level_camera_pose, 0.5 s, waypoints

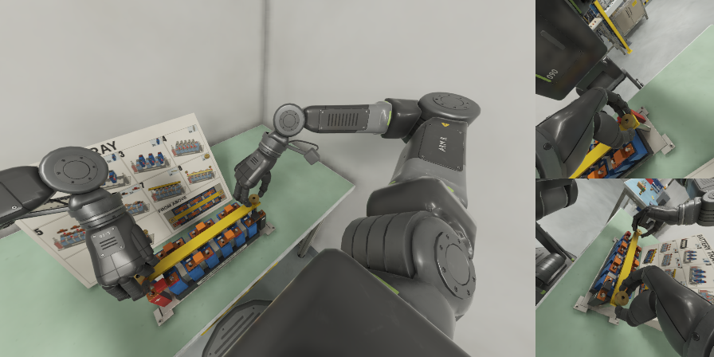R -20 404 293, 0 100 0, -80 0 -59, 27, tips 15 27 124, 24 70 125, 6 68 125, -9 40 60, -21 40 54. L -240 404 95, 0 100 0, -53 0 85, 28, tips 15 -25 124, 24 -68 125, 7 -68 125, -10 -40 60, -22 -40 54. Base. Head -42 45. Camera 530, 3 74 67, 100 -4 0
R495601323500600500420500441027t500500500i500500500m500500500r500500500l500500500 L440601274500600500447500585028t500500500i500500500m500500500r500500500l500500500 B500500500 E500500

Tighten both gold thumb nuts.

R495601323500600500501500400044t500493500i500507500m501508500r500501505l500499505 L440601274500600499400500509045t500506500i500492500m500492500r500500504l500500504 E501500
